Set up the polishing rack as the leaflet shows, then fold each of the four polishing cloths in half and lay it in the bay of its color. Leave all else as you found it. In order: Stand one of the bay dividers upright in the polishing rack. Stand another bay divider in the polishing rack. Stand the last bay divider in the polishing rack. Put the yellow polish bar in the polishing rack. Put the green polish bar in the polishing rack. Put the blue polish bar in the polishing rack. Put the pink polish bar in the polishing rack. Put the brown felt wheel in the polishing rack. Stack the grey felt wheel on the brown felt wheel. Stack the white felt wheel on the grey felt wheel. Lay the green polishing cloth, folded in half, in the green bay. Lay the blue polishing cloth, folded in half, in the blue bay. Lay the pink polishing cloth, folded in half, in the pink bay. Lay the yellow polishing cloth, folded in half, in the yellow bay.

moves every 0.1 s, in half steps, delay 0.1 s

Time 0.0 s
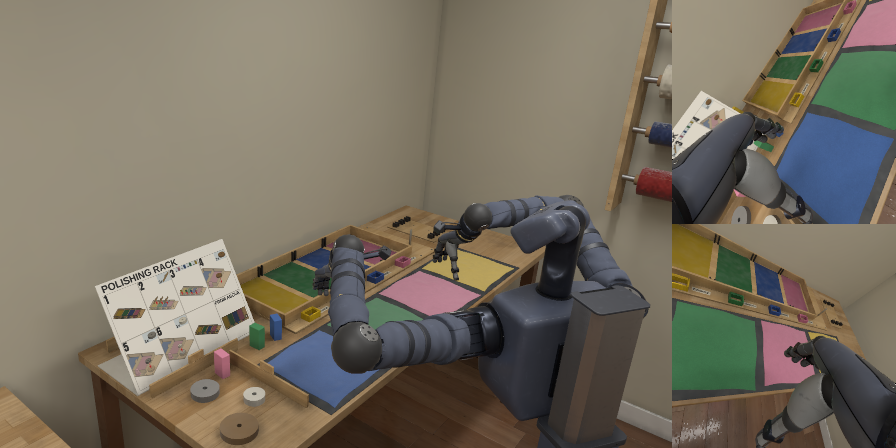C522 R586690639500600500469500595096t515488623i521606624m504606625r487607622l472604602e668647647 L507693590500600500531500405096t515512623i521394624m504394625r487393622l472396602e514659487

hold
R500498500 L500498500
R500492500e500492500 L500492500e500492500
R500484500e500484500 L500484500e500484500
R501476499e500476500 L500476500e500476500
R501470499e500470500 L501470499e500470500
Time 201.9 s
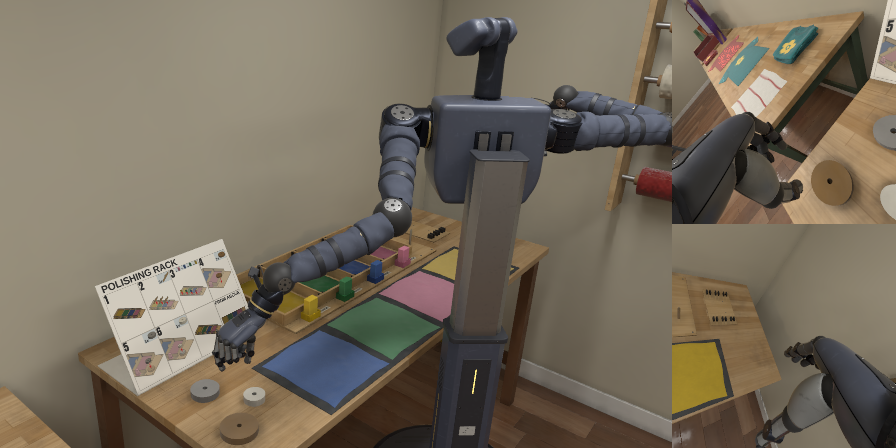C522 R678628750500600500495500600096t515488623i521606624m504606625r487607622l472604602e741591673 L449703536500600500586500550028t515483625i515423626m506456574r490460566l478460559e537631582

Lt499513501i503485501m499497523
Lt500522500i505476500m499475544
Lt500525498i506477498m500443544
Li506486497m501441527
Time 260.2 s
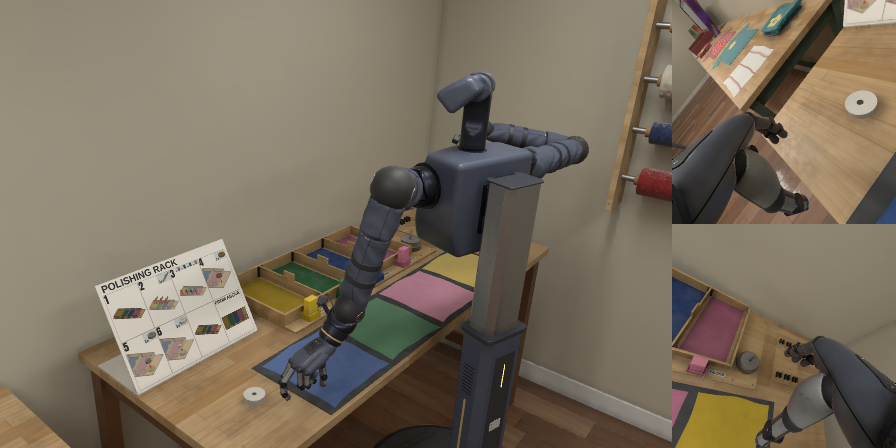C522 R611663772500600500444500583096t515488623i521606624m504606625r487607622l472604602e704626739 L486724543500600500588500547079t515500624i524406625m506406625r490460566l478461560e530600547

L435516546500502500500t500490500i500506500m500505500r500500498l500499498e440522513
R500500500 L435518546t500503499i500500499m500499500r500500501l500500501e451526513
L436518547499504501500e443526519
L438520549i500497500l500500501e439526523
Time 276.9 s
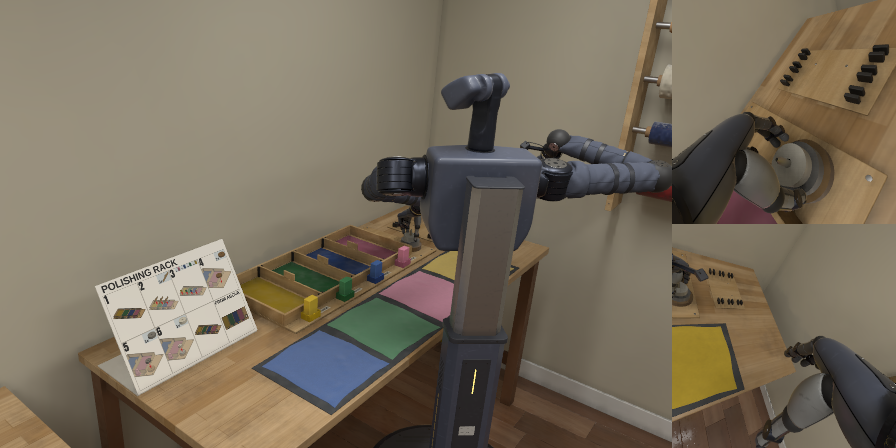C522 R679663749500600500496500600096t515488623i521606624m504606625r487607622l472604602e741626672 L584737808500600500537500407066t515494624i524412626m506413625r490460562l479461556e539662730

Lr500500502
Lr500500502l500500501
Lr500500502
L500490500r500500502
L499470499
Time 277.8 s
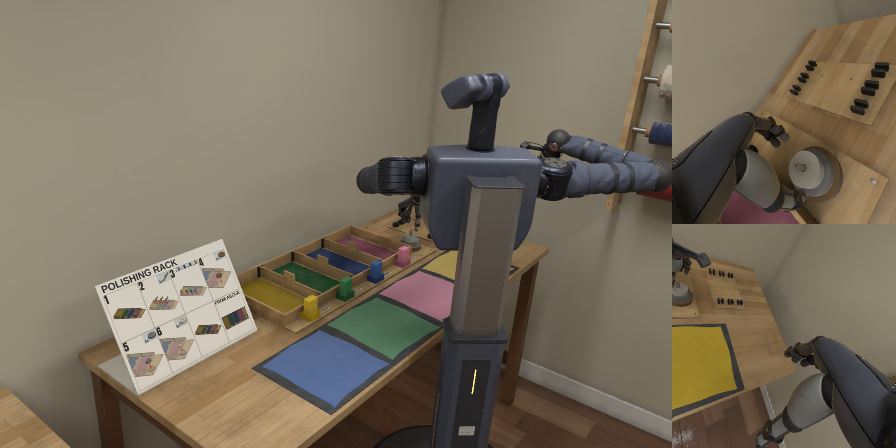C522 R679663749500600500496500600096t515488623i521606624m504606625r487607622l472604602e741626672 L584723808500600500536500407066t515494624i524412626m506413625r490460566l479461559e534656732

L496472459499532499500
L497482455500534500500
L497488452500536500500
L496492451499536499500e445486486
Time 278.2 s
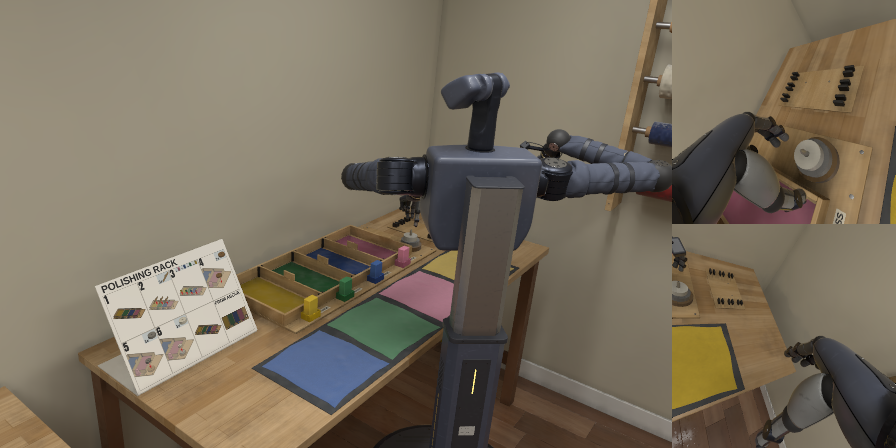C522 R679663749500600500496500600096t515488623i521606624m504606625r487607622l472604602e741626672 L584716797500600501508501400066t515494624i524412626m506413625r490460566l479461559e518652729

L496492448497534500500e450484484
L498494448500534500500e454488483
L497496449500534500500
L497496449499534499500
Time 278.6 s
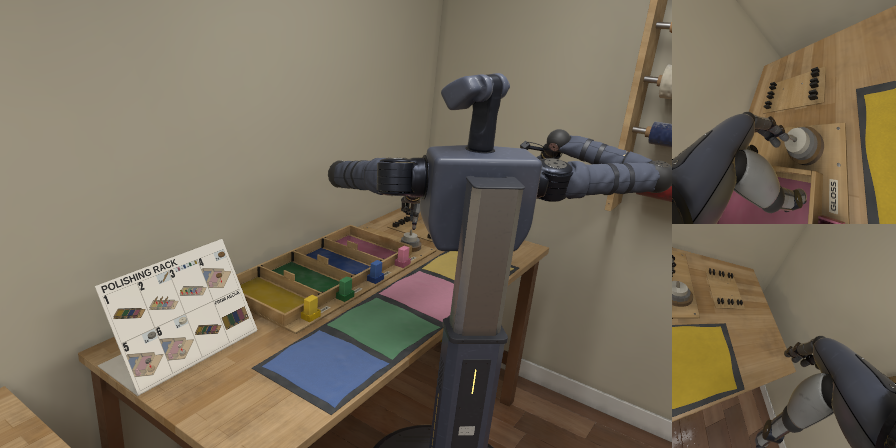C522 R679663749500600500496500600096t515488623i521606624m504606625r487607622l472604602e741627672 L583715786499600501482500402066t515494624i524412626m506413625r490460566l479461559e508650726

L500496449499534499500
L501496448497534500500
L503496449499536501500
L504498450500536500500
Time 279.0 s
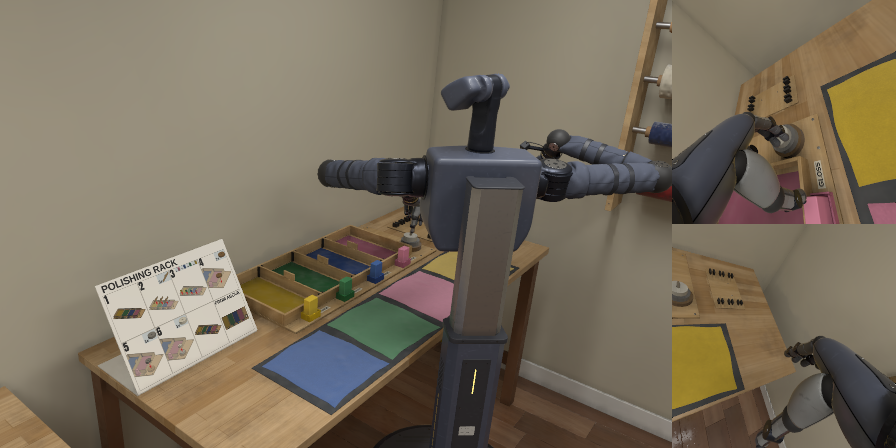C522 R679663749500600500496500600096t515488623i521606624m504606625r487607622l472604602e741627672 L583714776499600500459500409066t515494624i524412626m506413625r490460566l479461559e502648722

L506498449499534499500
L508494449499534499500e481480491
L510492450500534500500
L513496450499534499500
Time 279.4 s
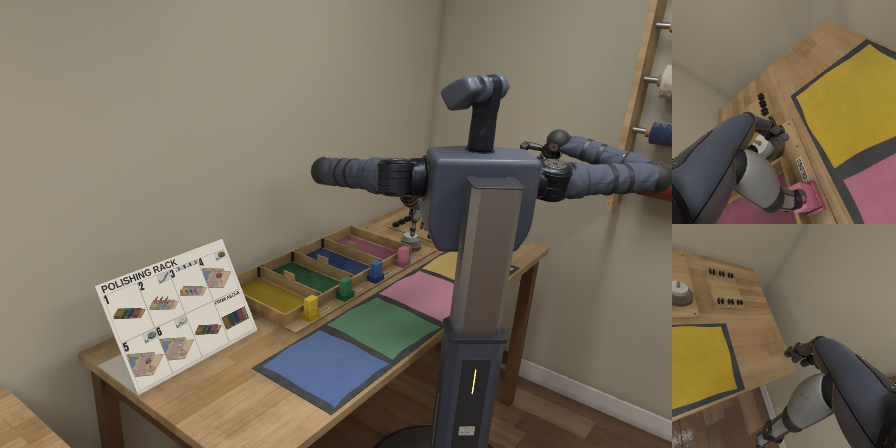C522 R679663749500600500496500600096t515488623i521606624m504606625r487607622l472604602e741627672 L585713763499600500434500425066t515494624i524412626m506413625r490460566l479461559e495644719

L513498450499534499500
L513496450500534500500
L514498451499534501500
L519500452497534500500
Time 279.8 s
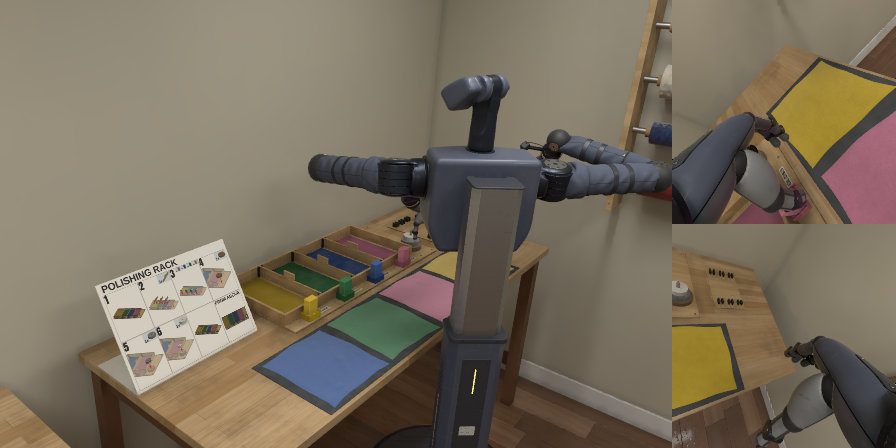C522 R679663749500600500496500600096t515488623i521606624m504606625r487607622l472604602e741627672 L588713753500600500418500442066t515494624i524412626m506413625r490460566l479461559e494643718

L521502452499536499500
L519504455500536500500e508482509
L517502454500534500500e511480512
L520500454499534499500
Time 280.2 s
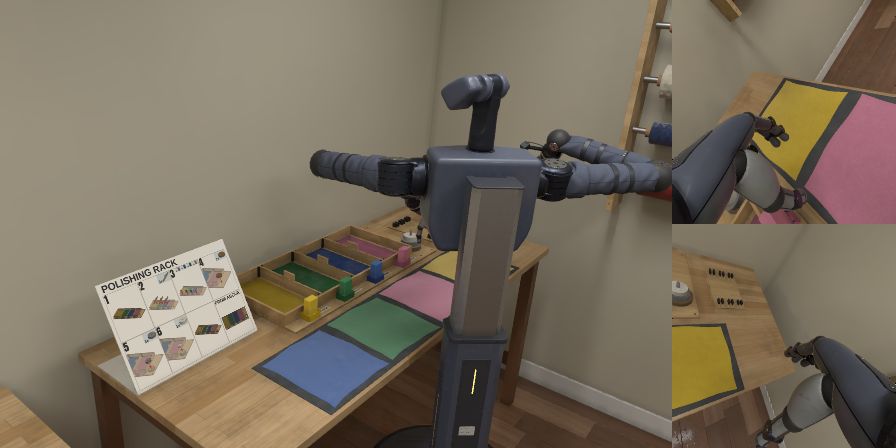C522 R679663749500600500496500600096t515488623i521606624m504606625r487607622l472604602e741627672 L592713743499600500406500467066t515494624i524412626m506413625r490460566l479461559e495640719

L520500456499534499500
L520498456500534500500
L519498461499530501500
L517500469499524501500
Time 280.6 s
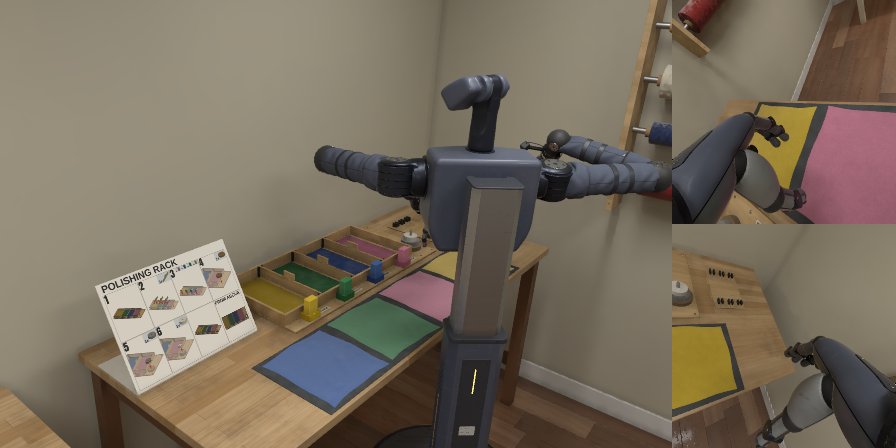C522 R679663749500600500496500600096t515488623i521606624m504606625r487607622l472604602e741627672 L597713732500600500400500495066t515494624i524412626m506413625r490460566l479461559e500636723

L512500481500514500500
L505500491499506499500
hold
hold
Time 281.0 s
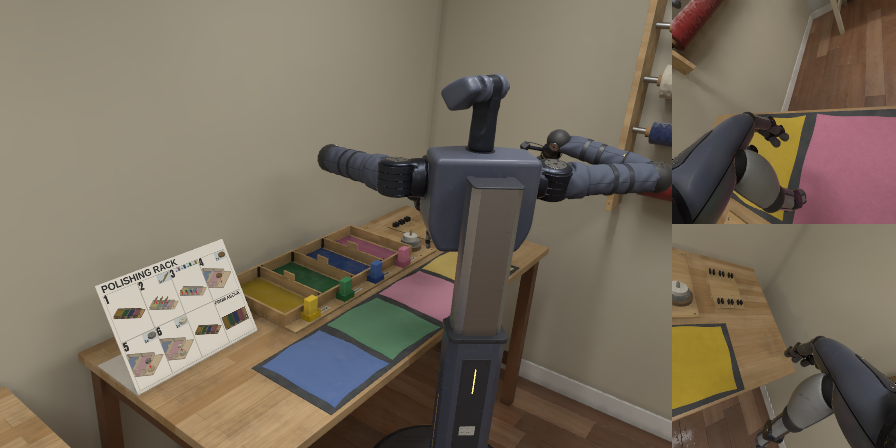C522 R679663749500600500496500600096t515488623i521606624m504606625r487607622l472604602e741627672 L599713729500600499400500502066t515494624i524412626m506413625r490460566l479461559e501636724

hold
B497500505
B492500515
B487500527
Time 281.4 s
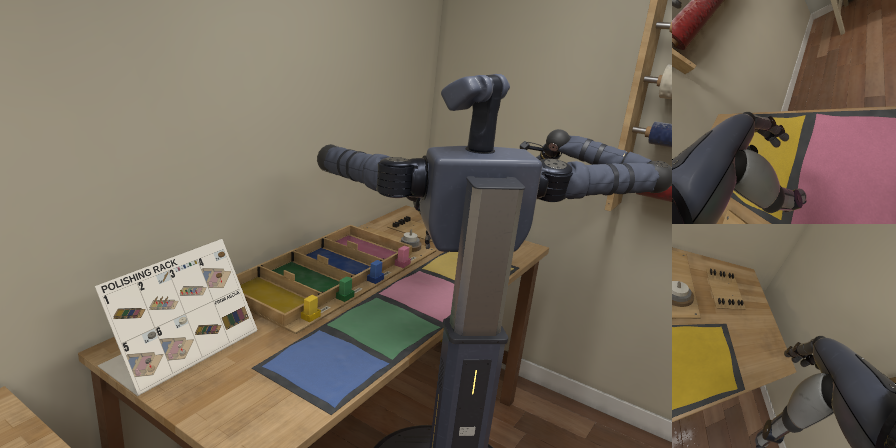C522 R678663749500600500495500600096t515488623i521606624m504606625r487607622l472604602e741627672 L598713729500600499400500500066t515494624i524412626m506413625r490460566l479461559e501636723

L496498496 B482499538
R496498496 B476499548
R496498499 B472499556
B469498563
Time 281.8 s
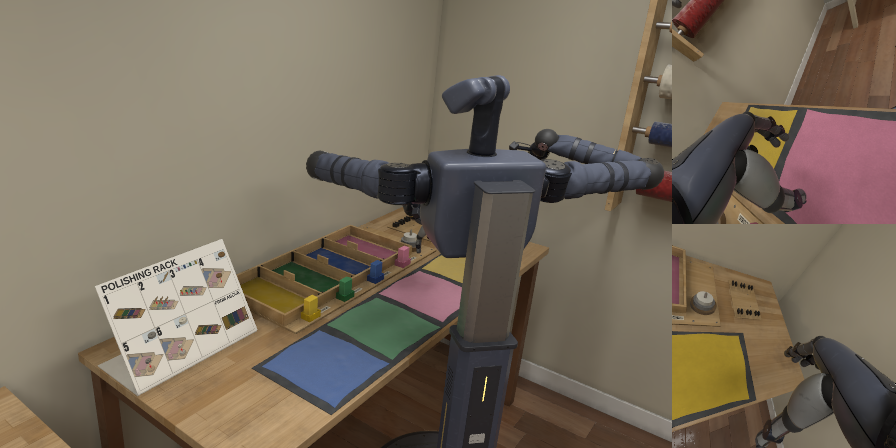C522 R664663749500600500482500598096t515488623i521606624m504606625r487607622l472604602e737627679 L588713718500600499401500488066t515494624i524412626m506413625r490460566l479461559e493636704

B466498570
B464498572
B462497575
B462497577
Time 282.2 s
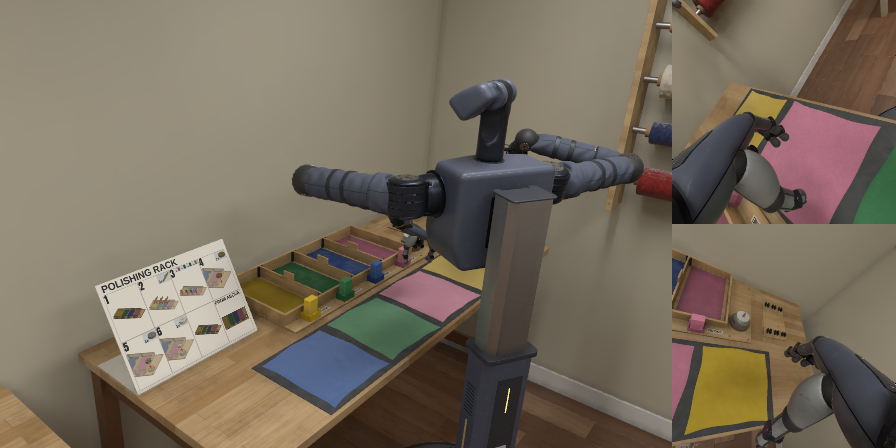C522 R641663744500600500461500592096t515488623i521606624m504606625r487607622l472604602e728627692 L574713698500600499406500467066t515494624i524412626m506413625r490460566l479461559e484636665

R500500497 B462497576
R500500500 L500500500 B463497573
B465497570
B467498564
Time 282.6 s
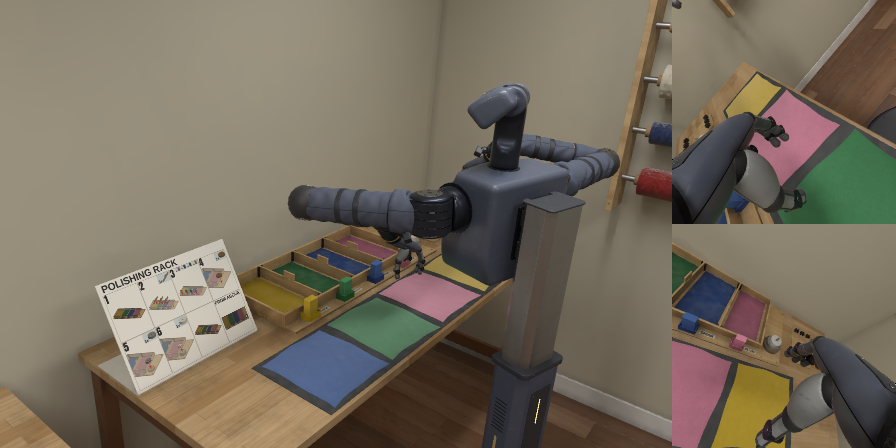C522 R618663733500600500441500580096t515488623i521606624m504606625r487607622l472604602e715627704 L563713672500600499416500445066t515494624i524412626m506413625r490460566l479461559e485636619

B471498556
B475499550
B479499541
R502502504 B484499532
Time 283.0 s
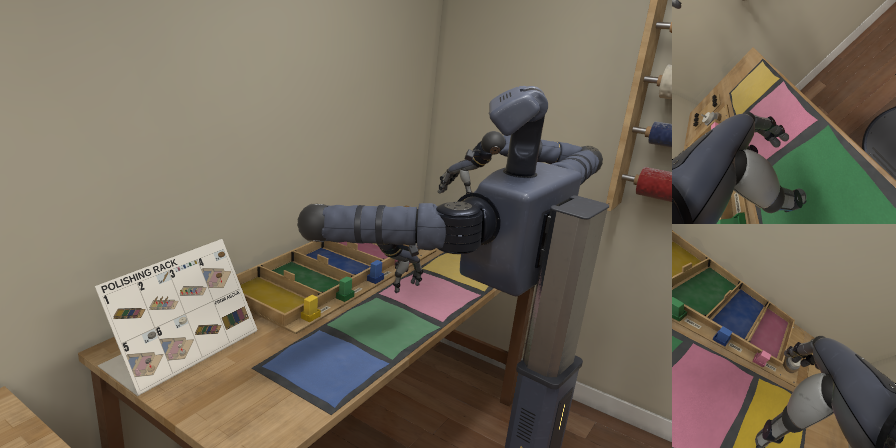C522 R603663721500600500427500568096t515488623i521606624m504606625r487607622l472604602e701627710 L560713651500600500428500431066t515494624i524412626m506413625r490460566l479461559e494636579

L500500503 B490499521
B495499510
R500502503 L502502504
hold
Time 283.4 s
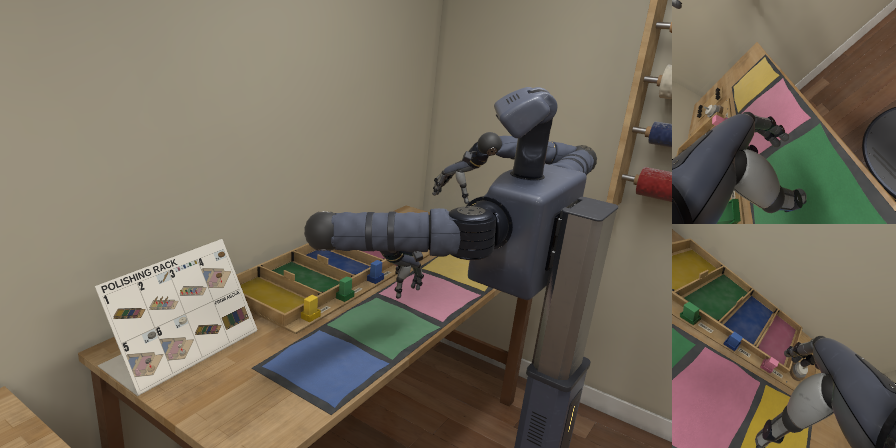C522 R601663718500600500424500565096t515488623i521606624m504606625r487607622l472604602e699627711 L560713647500600500431500428066t515494624i524412626m506413625r490460566l479461559e497636572

hold
L499498499
hold
hold
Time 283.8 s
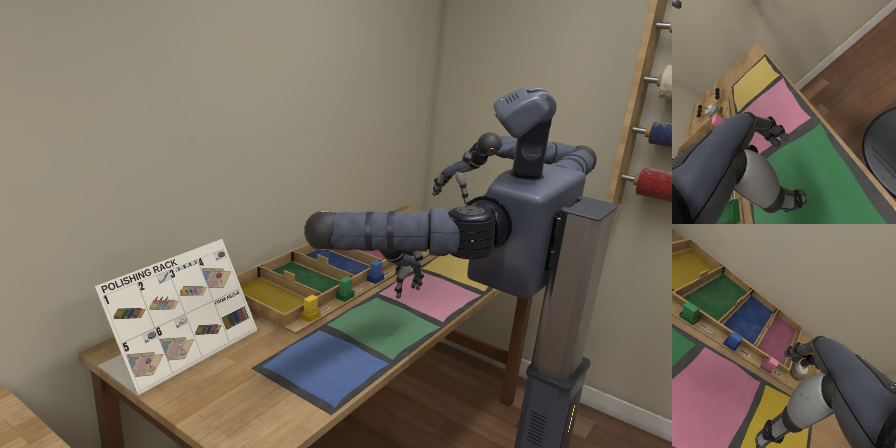C522 R601663719500600500424500565096t515488623i521606624m504606625r487607622l472604602e699627711 L560713647500600499431500428066t515494624i524412626m506413625r490460566l479461559e497636572

hold
B500500500
hold
R498502496497500500500
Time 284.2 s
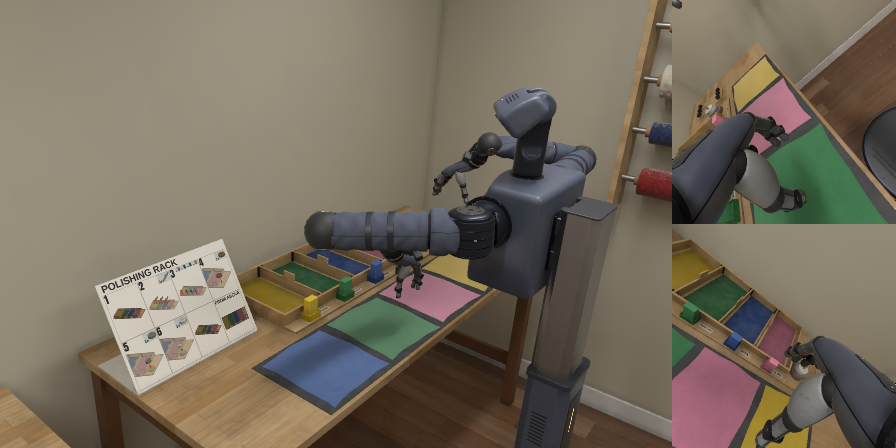C522 R601663719500600500424500565096t515488623i521606624m504606625r487607622l472604602e699627711 L560713647500600499431500428066t515494624i524412626m506413625r490460566l479461559e497636572

R498504490492500500500
R496508486486502501500
R493512483483502501500
R492514476477502501500
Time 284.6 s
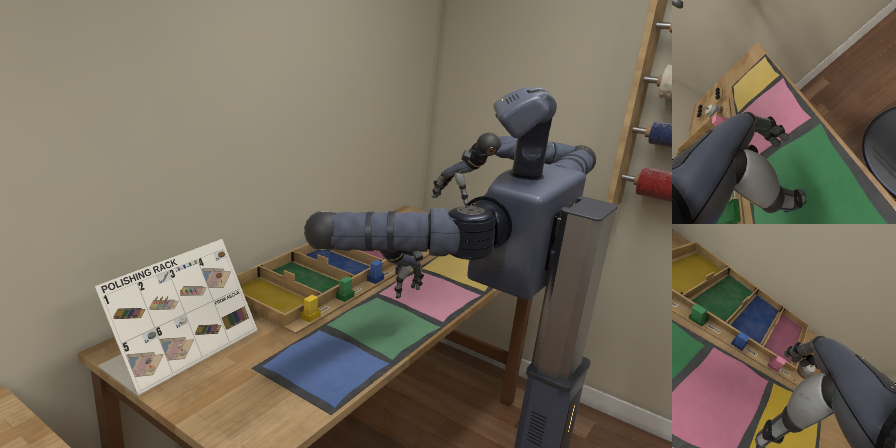C522 R600665715499600491425506566096t515488623i521606624m504606625r487607622l472604602e699627712 L560713647500600499431500428066t515494624i524412626m506413625r490460566l479461559e497636572

R490514469472504502500
R488512465468506503500
R488512462463508502500
R486510458458508502500
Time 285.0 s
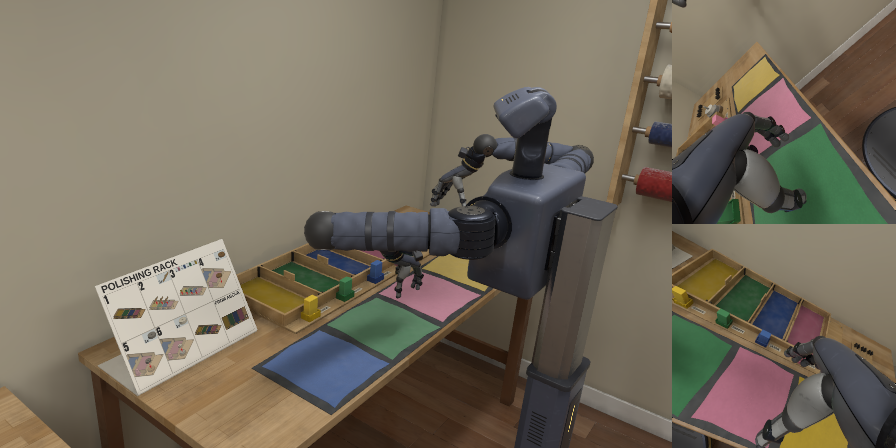C522 R598667708497595470427519566096t515488623i521606624m504606625r487607622l472604602e698627712 L560713647500600499431500428066t515494624i524412626m506413625r490460566l479461559e497636572

R482506454455510503500
R480500453451514501500
R479496452446516500500
R475488453443516500500
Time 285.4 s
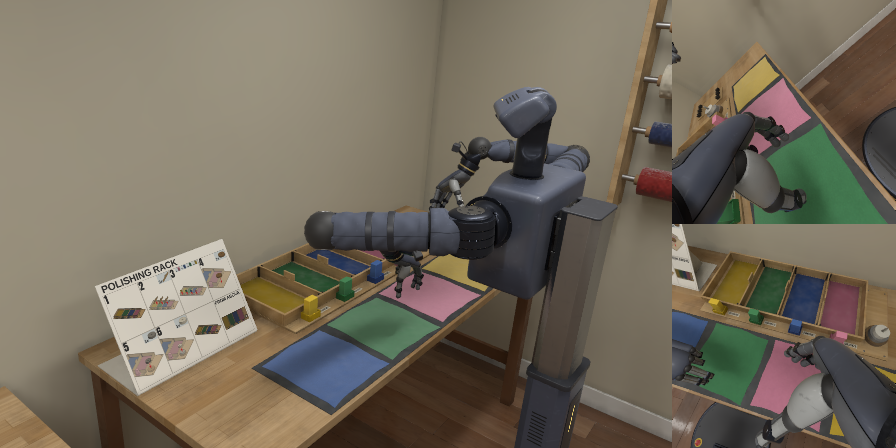C522 R593668697492578438433541561096t515488623i521606624m504606625r487607622l472604602e695627714 L560713647500600499431500428066t515494624i524412626m506413625r490460566l479461559e497636572

R473482455439518499500
R471476458436522496500e485496508 Le499500499
R468470461435522495500e485494508
R464462465433524497500
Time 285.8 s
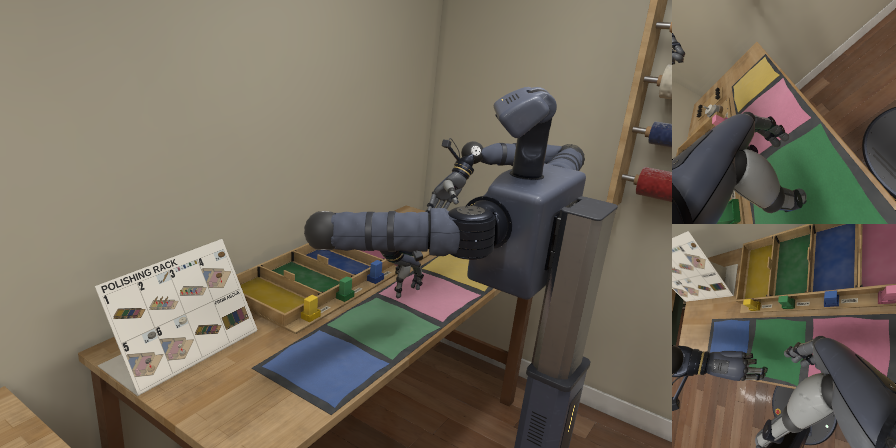C522 R586661685480536409443571541096t515488623i521606624m504606625r487607622l472604602e691627716 L560713647500600499431500428066t515494624i524412626m506413625r490460566l479461559e497636572

R463458470430524494500
R459454477429524493500
R457454483429524490500
R457454488429524490500e479502511
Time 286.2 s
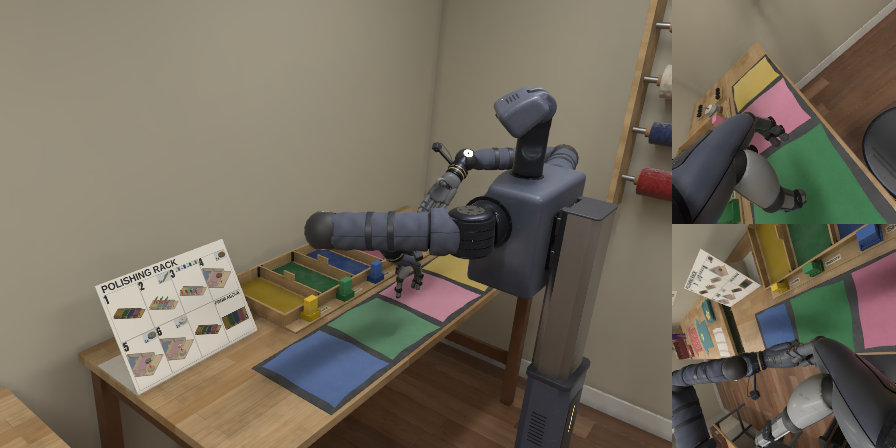C522 R577650679465493406451587512096t515488623i521606624m504606625r487607622l472604602e688628718 L560713647500600499431500428066t515494624i524412626m506413625r490460566l479461559e497636572

R456456495428524487500e479502511
R453462501428524484500e478506510
R451472510428526481500e478510510
R449482521426526477500e478510510
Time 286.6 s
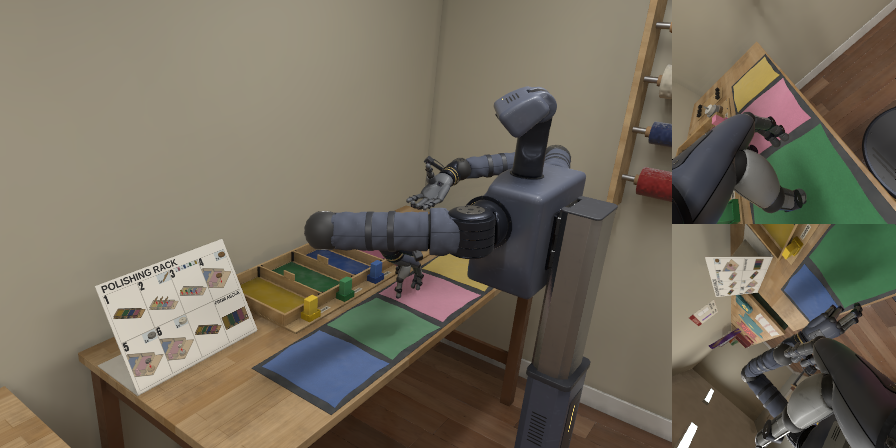C522 R566640680446452431460587471096t515488623i521606624m504606625r487607622l472604602e683629720 L560713647500600499431500428066t515494624i524412626m506413625r490460566l479461559e497636572

R445496529428528473500e472514510
R437512538429530466500e469516510
R430530545427532459500e461518511
R421552553426536450500e450522511
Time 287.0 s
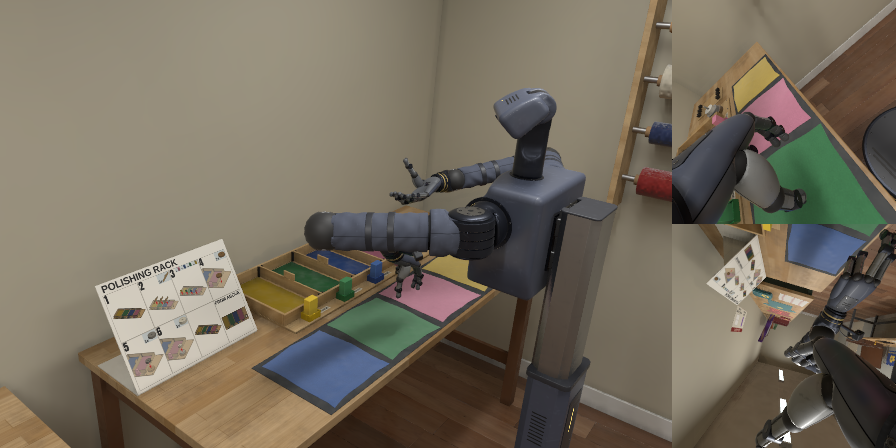C522 R549641691419443483469565431096t515488623i521606624m504606625r487607622l472604602e674633723 L560713647500600499431500428066t515494624i524412626m506413625r490460566l479461559e497636572

R414578554426540442500e441528512
R413594549427540438500
R424598537431538439500
R439596523436534440500
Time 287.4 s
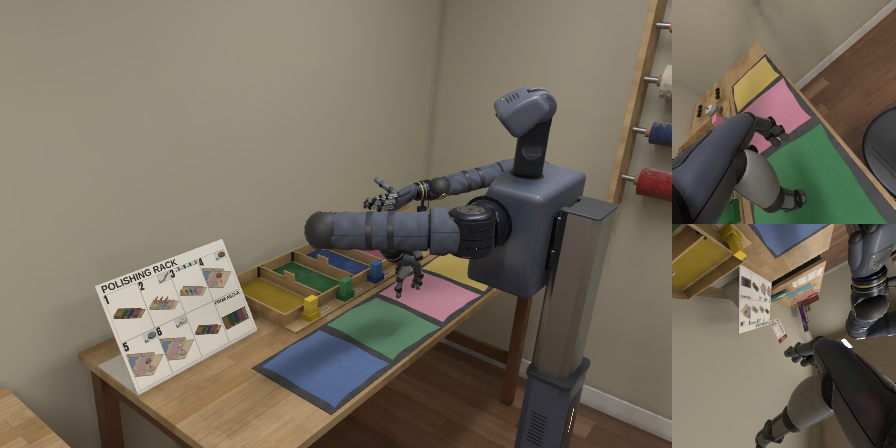C522 R530663703405490530468535412096t515488623i521606624m504606625r487607622l472604602e659640725 L560713647500600499431500428066t515494624i524412626m506413625r490460566l479461559e497636572

R452590508442532442500
R464584495445532445500
R476580484447530448500e441542491
R484572475450528450500e444540488
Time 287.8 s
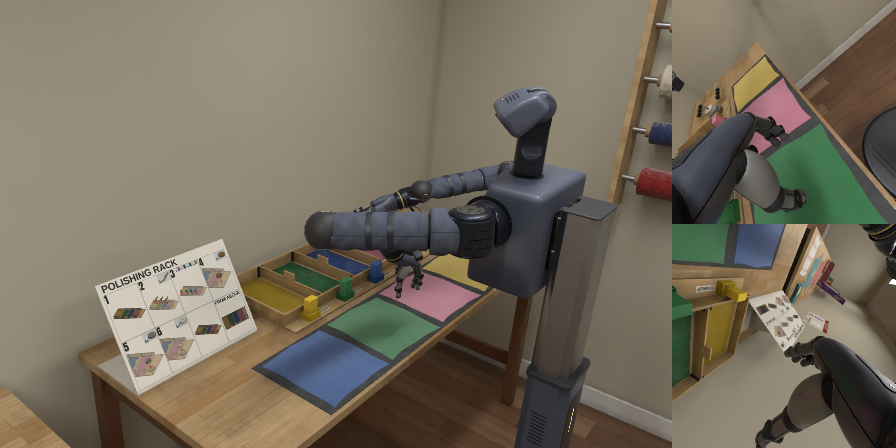C522 R523684703422545544456511411096t515488623i521606624m504606625r487607622l472604602e645647724 L560713647500600499431500428066t515494624i524412626m506413625r490460566l479461559e497636572

R492566464452524452500e447534485
R499556456455522454500e451530483
R506548452459520456500e455530481
R511540448462516458500e459528480
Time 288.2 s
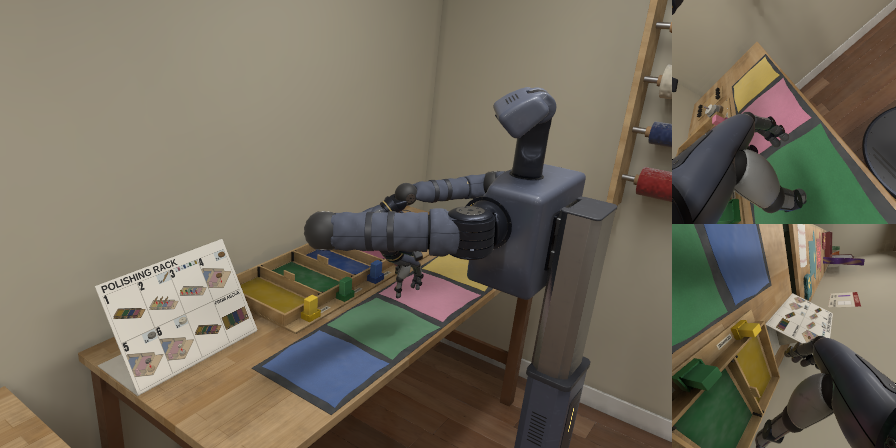C522 R523699693452582532443499418096t515488623i521606624m504606625r487607622l472604602e634655720 L560713647500600499431500428066t515494624i524412626m506413625r490460566l479461559e497636572

R514534448465514461500e464526481
R514526451471512463500e468524482
R514520454474510466500e471522482
R515512457477508472500e476518484
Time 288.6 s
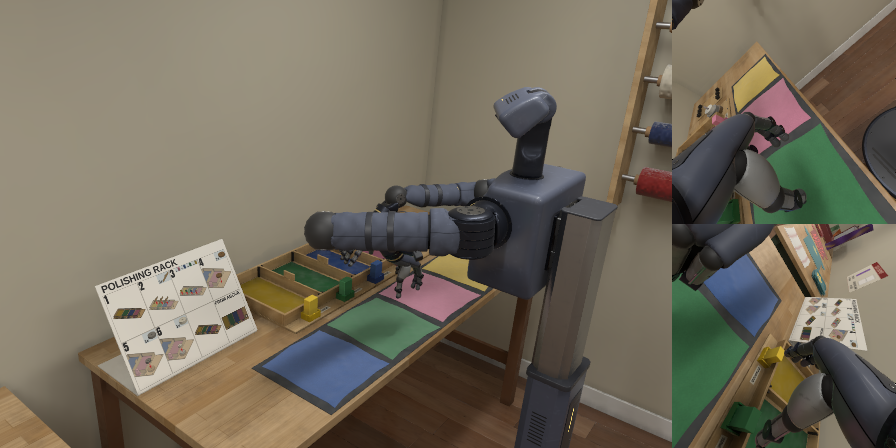C522 R527705683477596516436498423096t515488623i521606624m504606625r487607622l472604602e628659717 L560713647500600499431500428066t515494624i524412626m506413625r490460566l479461559e497636572

R515510462482506476500e481514485
R511506470485506481500e484512488
R509504475488504484500e487510491
R508502483492502488500e490508493
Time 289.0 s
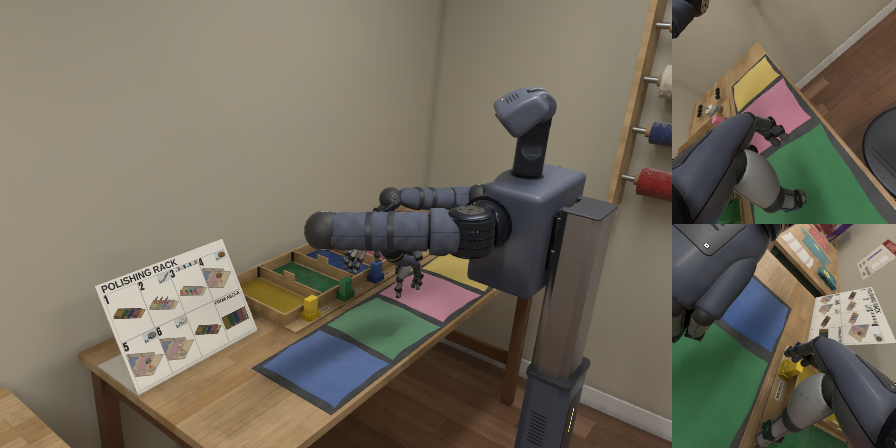C522 R531707674497600503432500427096t515488623i521606624m504606625r487607622l472604602e623663713 L560713647500600499431500428066t515494624i524412626m506413625r490460566l479461559e497636572

R505500491495502493500
R503500494497500497500
hold
hold
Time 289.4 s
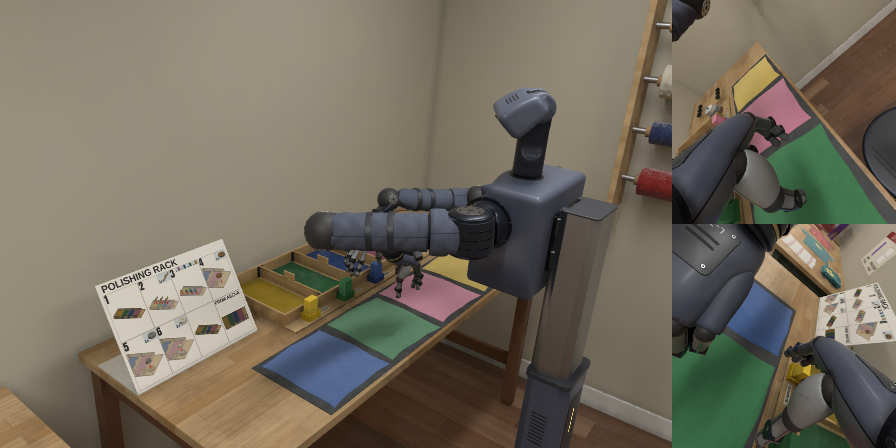C522 R532707672500600500431500427096t515488623i521606624m504606625r487607622l472604602e622664713 L560713647500600499431500428066t515494624i524412626m506413625r490460566l479461559e497636572

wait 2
Ri501500500r500487501l500497502
Ri502500500m501500500r500460494l502476507
Rm502500500r502439468l506444494
Ri502500500m502500500r503448451l507438465
Rr502474452l505460454
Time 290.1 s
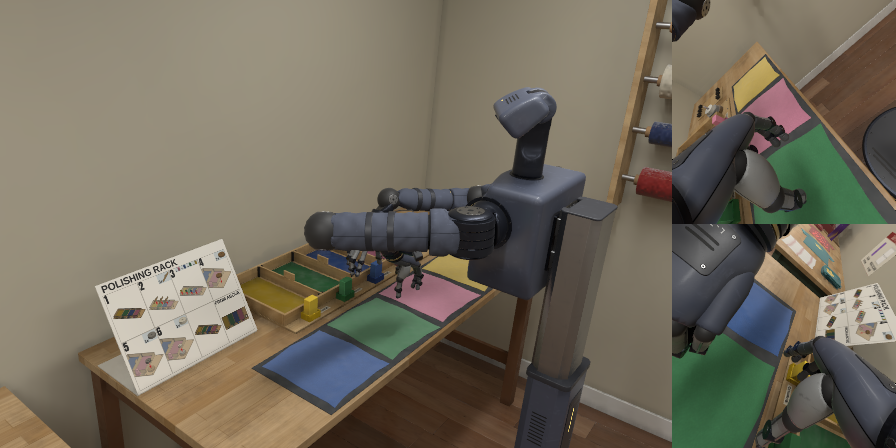C522 R532707672500600500431500427096t515488623i523605624m505606625r487566615l474578609e622664713 L560713647500600499431500428066t515494624i524412626m506413625r490460566l479461559e497636572

Rr501495473l502489463
Rr500500490l500500487
Rl501500497
R500506500r500500499l501500498 L500506500
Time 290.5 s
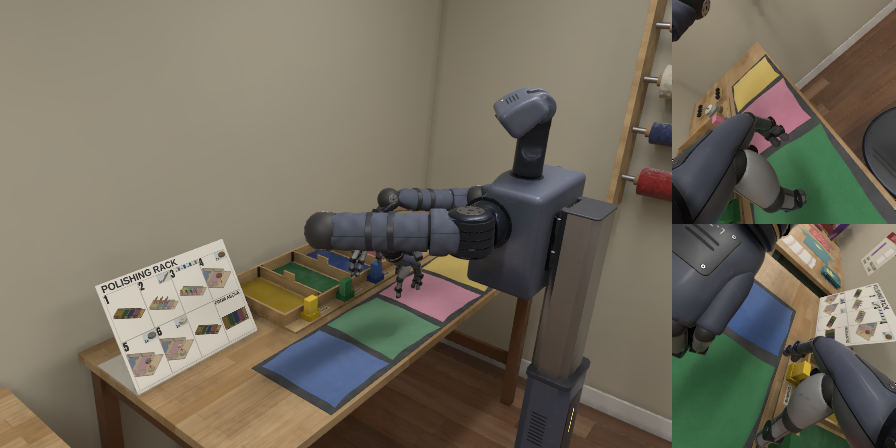C522 R532707672500600500431500427096t515488623i524605624m506606625r490540567l479538562e622664713 L560713647500600499431500428066t515494624i524412626m506413625r490460566l479461559e497636572

R500520500l501500498e500520500 L500520500e500520500
R500538500e500538500 L500536500e500536500
R500548500l500501499e501546499 L500548500e500546500
R500548500e501544499 L500550500e501546501
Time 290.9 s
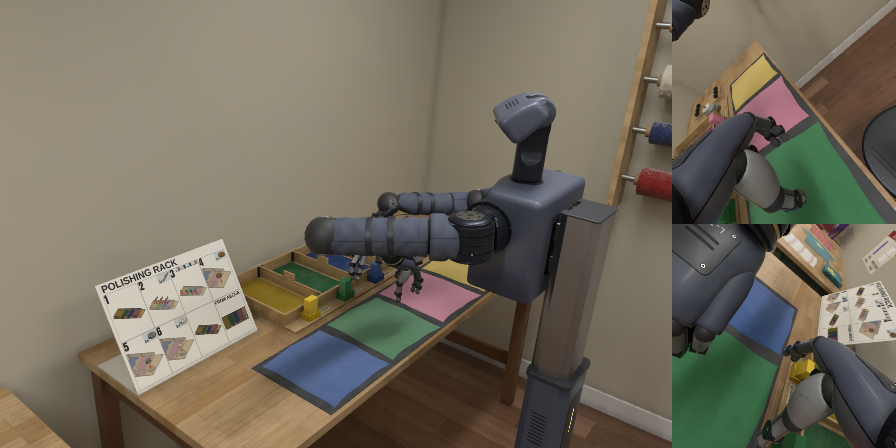C522 R532712672500600500431500427096t515488623i524605624m506606625r490540566l479538561e622668712 L560718647500600499431500428066t515494624i524412626m506413625r490460566l479461559e497641572

R500544500e501542499 L500546500e500544500
R501538501e500538500 L500538500e500538500
R500532500e499536501 L500530500e499534499
R500520500e499528504 L500520500e499526499
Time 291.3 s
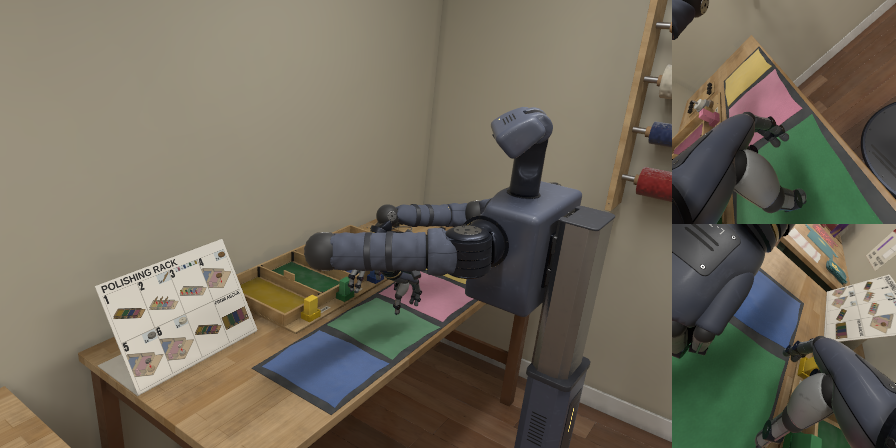C522 R532722672500600500431500427096t515488623i524605624m506606625r490540566l479539560e622677712 L560728647500600499431500428066t515494624i524412626m506413625r490460566l479461559e497650572

R500506500
hold
R501500499
hold
